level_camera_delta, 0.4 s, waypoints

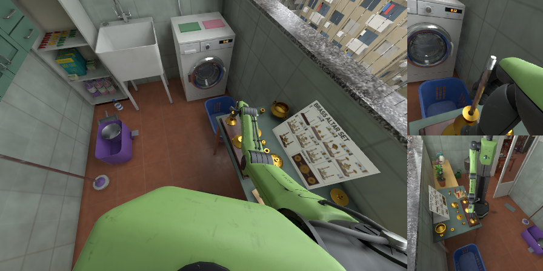R 200 702 552, -26 94 24, 44 -10 89, 40, tips 15 20 124, 24 75 125, 6 75 125, -10 40 65. Base. Camera 884, 0 88 48, 100 0 0

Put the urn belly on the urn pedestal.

R550465500499510501500t500500500i500500500m500501500r500500500 B500500500
